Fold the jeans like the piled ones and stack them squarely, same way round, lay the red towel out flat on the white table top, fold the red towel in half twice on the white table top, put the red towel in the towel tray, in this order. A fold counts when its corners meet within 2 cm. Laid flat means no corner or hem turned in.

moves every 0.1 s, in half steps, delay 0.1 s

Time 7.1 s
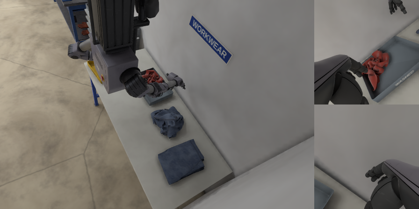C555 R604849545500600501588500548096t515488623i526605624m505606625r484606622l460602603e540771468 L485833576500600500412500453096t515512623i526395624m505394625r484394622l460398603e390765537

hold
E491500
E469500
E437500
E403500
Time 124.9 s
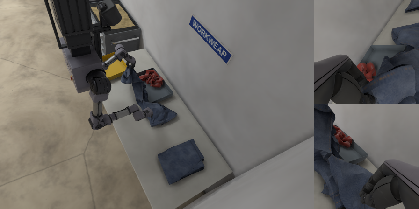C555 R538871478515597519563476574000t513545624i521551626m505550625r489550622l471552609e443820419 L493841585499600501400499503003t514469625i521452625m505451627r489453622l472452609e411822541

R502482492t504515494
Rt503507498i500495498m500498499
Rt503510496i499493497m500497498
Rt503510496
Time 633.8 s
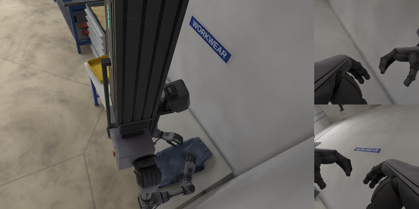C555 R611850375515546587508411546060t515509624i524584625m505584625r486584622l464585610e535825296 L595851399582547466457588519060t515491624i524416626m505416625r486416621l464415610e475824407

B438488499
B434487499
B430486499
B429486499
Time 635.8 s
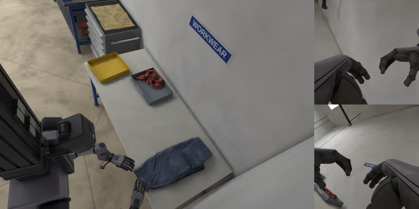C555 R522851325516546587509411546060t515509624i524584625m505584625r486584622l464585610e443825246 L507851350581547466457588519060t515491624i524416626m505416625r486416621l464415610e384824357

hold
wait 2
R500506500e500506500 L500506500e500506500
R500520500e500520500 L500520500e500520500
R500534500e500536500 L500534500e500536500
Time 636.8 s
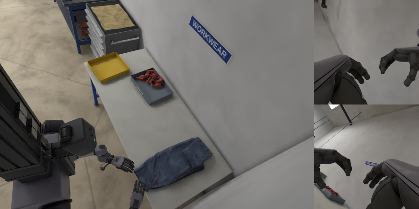C555 R522860325516546587509411546060t515509624i524584625m505584625r486584622l464585610e444834246 L506861349581547465457588519060t515491624i524416626m505416625r486416621l464415610e384832358

R500542500e500544500 L500542500e500542500
R500540500e500542500 L500542500e500542500
R500542500e500542500 L500542500e500542500
R500540500e500542500 L500540500e498542499
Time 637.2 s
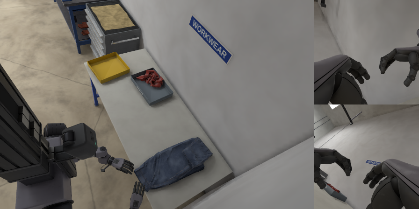C555 R522870325516546587509411546060t515509624i524584625m505584625r486584622l464585610e444842246 L506870350581547465457588519060t515491624i524416626m505416625r486416621l464415610e384841358

R500532500e497542497 L500532500e497542495
R500518500e495532496 L500520500e495530494
hold
L500500500
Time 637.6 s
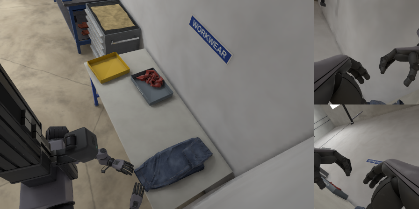C555 R522876325516546587509411546060t515509624i524584625m505584625r486584622l464585610e443851246 L506877350581547465457588519060t515491624i524416626m505416625r486416621l464415610e384849357

R500502500
hold
hold
R499516497 L504516499
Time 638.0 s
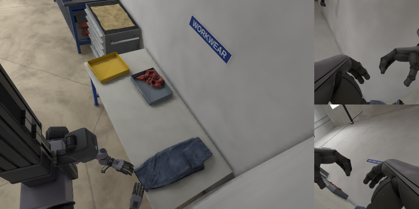C555 R522876325516546587509411546060t515509624i524584625m505584625r486584622l464585610e443851246 L506877350581547465457588519060t515491624i524416626m505416625r486416621l464415610e384849357

R498540493 L513542500
R496556492 L516560501
R496560492 L518564502
R496560492 L518562502
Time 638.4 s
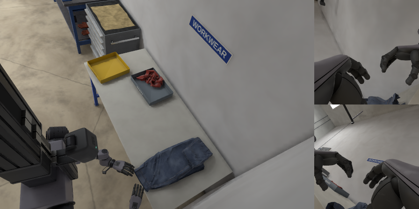C555 R522883324516546587509411545060t515509624i524584625m505584625r486584622l464585610e445851247 L508884349581547466457588519060t515491624i524416626m505416625r486416621l464415610e388850360

R498556493 L520556502
R499542496 L522544505
R499530497 L523532507
R500522500 L523524507
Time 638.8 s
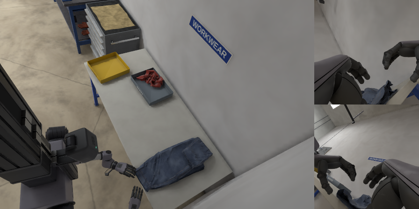C555 R521894323516546587509411545060t515509624i524584625m505584625r486584622l464585610e450850249 L513895350582547466458589519060t515491624i524416626m505416625r486416621l464415610e397852364

R498522499 L525522508
R500516500 L519516506
L510506503
hold
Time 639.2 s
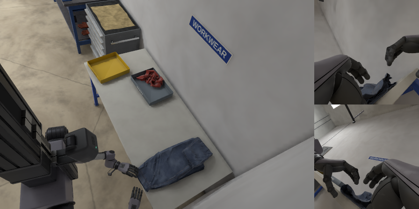C555 R521899323516546587509411545060t515509624i524584625m505584625r486584622l464585610e453850250 L518900351581547465458589519060t515491624i524416626m505416625r486416621l464415610e405852367

hold
hold
L504500501
L507500504
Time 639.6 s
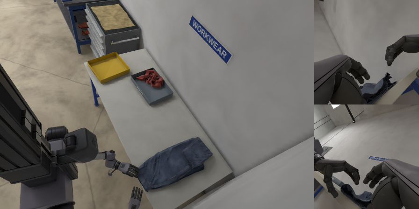C555 R521899323516546587509411545060t515509624i524584625m505584625r486584622l464585610e453850251 L518900351581547465457588519060t515491624i524416626m505416625r486416621l464415610e405852367

L509500505
L511500505
L511500504
L511500504
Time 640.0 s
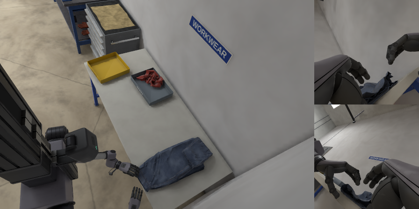C555 R521899323516546587509411546060t515509624i524584625m505584625r486584622l464585610e453850251 L519900352581547465457588519060t515491624i524416626m505416625r486416621l464415610e407852368

L511500505
L511500505
L511500505
L511500504
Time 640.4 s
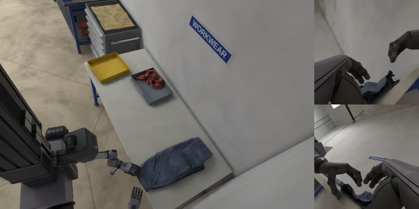C555 R521899323516546587509411546060t515509624i524584625m505584625r486584622l464585610e453850251 L522900353581547465457588519060t515491624i524416626m505416625r486416621l464415610e409852369

L510498503
L508494502
L504490501
L502490501
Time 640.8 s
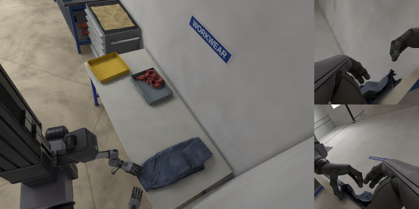C555 R521899323516546587509411546060t515509624i524584625m505584625r486584622l464585610e453850251 L524899354581547465457588519060t515491624i524416626m505416625r486416621l464415610e411852369

L500490500
L500490500
L502488501
L504490501
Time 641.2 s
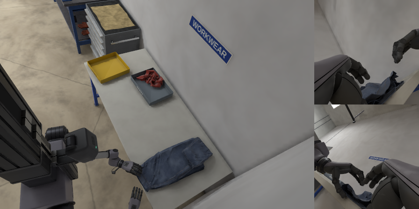C555 R521899323516546587509411546060t515509624i524584625m505584625r486584622l464585610e453850251 L524897354581547465457588519060t515491624i524416626m505416625r486416621l464415610e410852369

L503492503
L503492503
L503492503
L506492502t499499500
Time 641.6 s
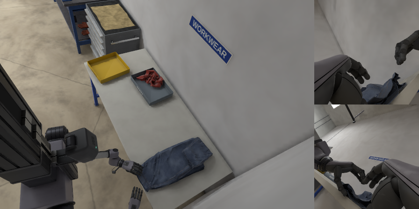C555 R521899323516546587509411546060t515509624i524584625m505584625r486584622l464585610e453850251 L525895354581547465457588519060t516492624i524416626m505416625r486416621l464415610e409852368

L508492502
L509492505t498497500
L511494505
L511496505
